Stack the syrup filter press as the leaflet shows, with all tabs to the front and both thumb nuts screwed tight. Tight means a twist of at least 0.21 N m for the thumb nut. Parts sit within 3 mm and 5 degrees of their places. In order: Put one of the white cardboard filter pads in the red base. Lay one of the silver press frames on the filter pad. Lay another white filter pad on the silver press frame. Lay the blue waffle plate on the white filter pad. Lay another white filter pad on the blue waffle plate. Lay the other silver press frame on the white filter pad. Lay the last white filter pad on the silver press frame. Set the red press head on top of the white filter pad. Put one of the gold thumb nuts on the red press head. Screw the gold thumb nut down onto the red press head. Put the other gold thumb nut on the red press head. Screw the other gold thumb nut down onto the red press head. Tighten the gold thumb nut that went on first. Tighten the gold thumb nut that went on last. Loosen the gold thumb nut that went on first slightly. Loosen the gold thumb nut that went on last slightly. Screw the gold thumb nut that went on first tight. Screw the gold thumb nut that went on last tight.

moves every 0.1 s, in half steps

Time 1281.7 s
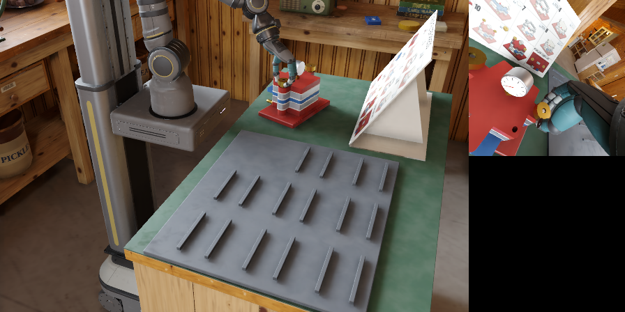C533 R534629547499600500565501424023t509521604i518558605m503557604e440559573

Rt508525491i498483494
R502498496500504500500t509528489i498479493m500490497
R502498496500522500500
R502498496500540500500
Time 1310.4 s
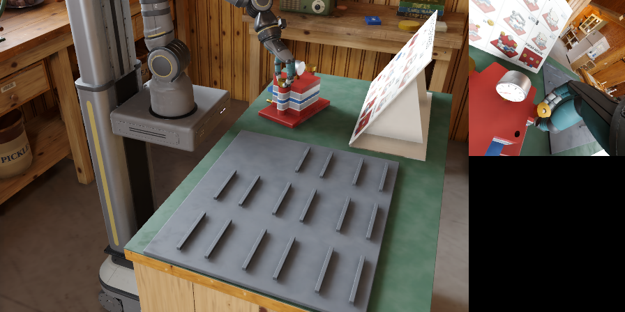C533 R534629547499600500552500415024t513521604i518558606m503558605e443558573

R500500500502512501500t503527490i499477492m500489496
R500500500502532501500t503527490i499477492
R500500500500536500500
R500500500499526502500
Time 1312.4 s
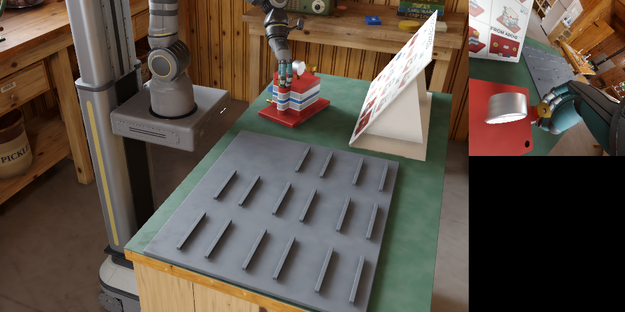C533 R534629547499600501507501400021t509522604i521556606m503556605e454557571

Rt514528489i496477491
R498500499500510500500
hold
Rt515528488
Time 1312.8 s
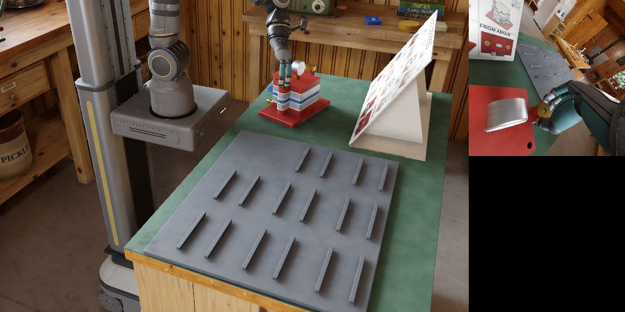C533 R534629546499600501502501400021t509522604i520556606m503556605e456557570

hold
hold
hold
R500500500500522500500
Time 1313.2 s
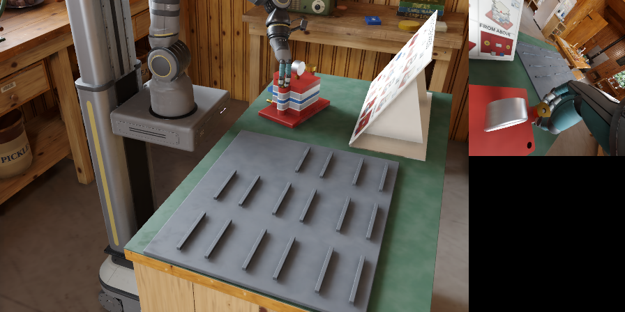C533 R534629546499600501501501400021t511522604i520557606m503556605e456557570

R500500500500540500500
R501500498502538501500
hold
Rt514529488i497476490
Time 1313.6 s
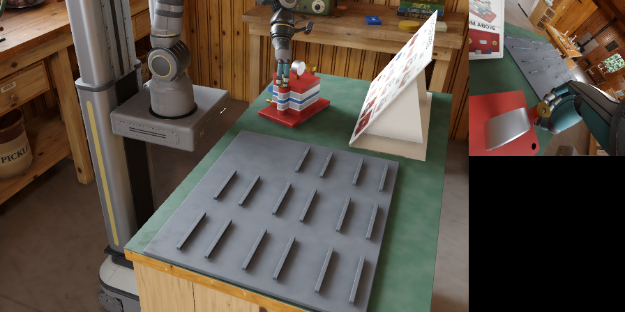C533 R534629546499600501485501401021t512522604i519557606m503555605e460558569

R500500500500504500500
hold
Ri501478492m501493498
hold
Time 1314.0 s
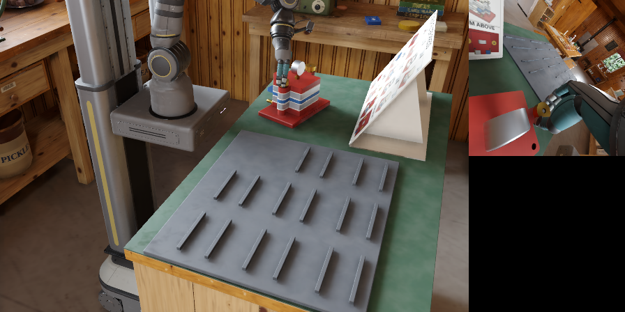C533 R534629546499600501484501401022t512522604i515558606m503555605e460558569

R500498500500508500500
R500498500500526500500
R502498501500540500500
R502498501500536500500
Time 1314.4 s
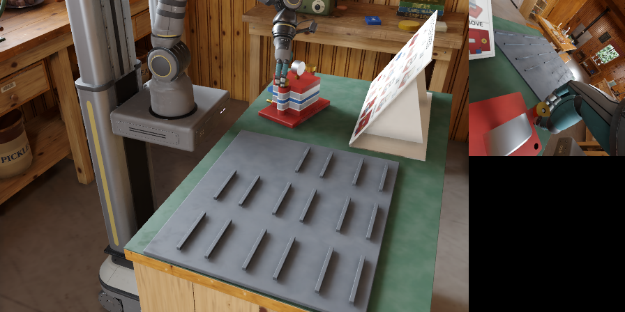C533 R534629546499600501471501404022t513522604i515558606m503555605e463558568

hold
hold
hold
hold
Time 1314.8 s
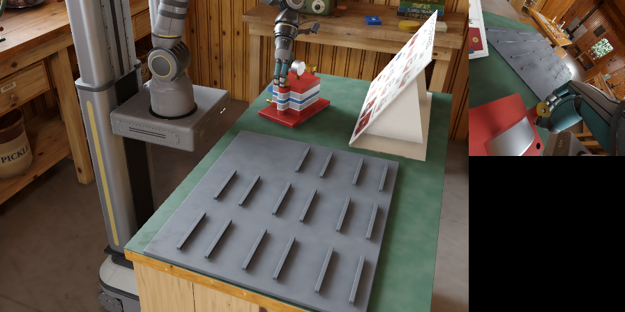C533 R534629546499600501466501406022t513522604i515558606m503555605e465559567

R503500499500524500500t511529488
R503500499500540500500
R503500499500538500500
hold
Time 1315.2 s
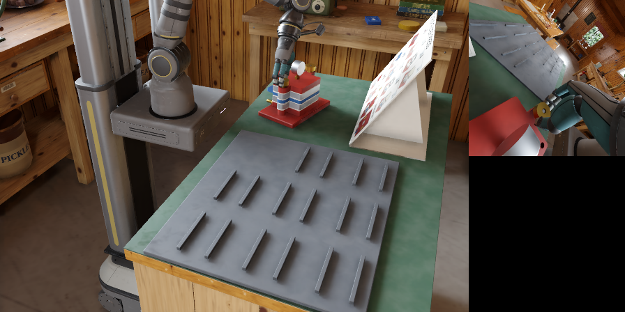C533 R534629546500600501451501413022t510522604i515558606m503556605e469560566

R500498500500510500500
hold
hold
hold
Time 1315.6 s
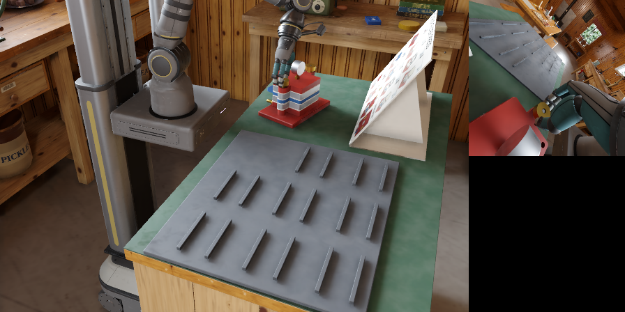C533 R534629546500600501450501413022t511522604i515558606m503556605e469560566

hold
R500500500502506501500
R500500500502524501500
R500500500500540500500
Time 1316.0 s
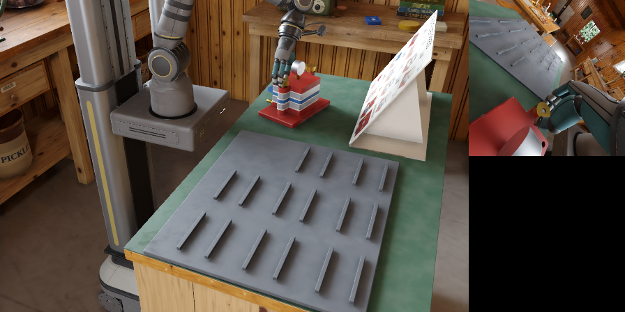C533 R534629546499600502445501417022t511521604i515558606m503556605e470560565

R500498500500538500500
hold
hold
hold
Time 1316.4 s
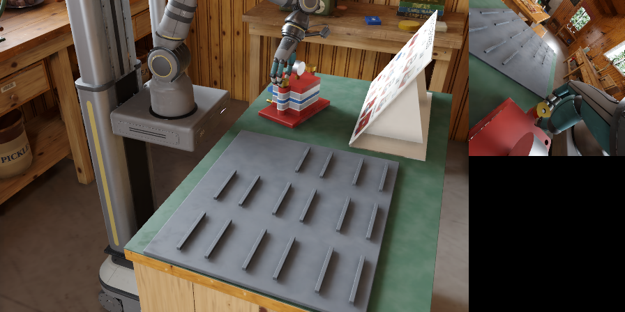C533 R534629546500600501435501424022t510522604i515558606m503556605e473561564

hold
Ri502477491m500492497
hold
R503500499500510500500t510528488i501475491m500491497
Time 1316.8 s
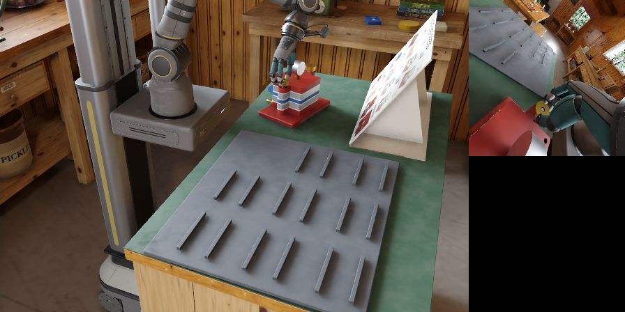C533 R533629547500600501434501425017t516525604i520555605m503553605e473561564

R504498495500528500500
R504498495500538500500t507526489m501493498
R503498497500532500500t501523491i499479492m501492497
Rt503519493i499482493m501493497
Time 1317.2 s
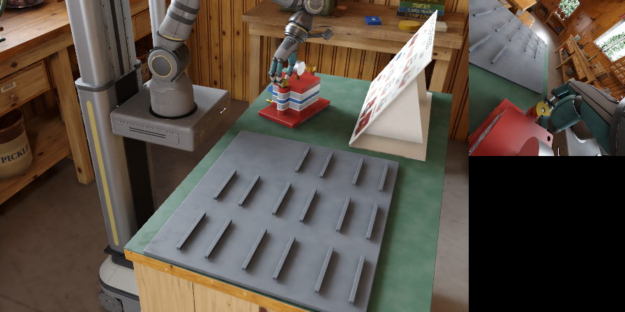C533 R533629547500600501423501437016t511525604i519555606m503553605e476562563

Rt505515495i499485495m501495497
Rt506512497i498487496m501496498
Rt507511497i499488496
hold
Rt504512497i498487496
Rt504516495i498485495m500494498
R503498497500512500500t504520493i498482494m500493497
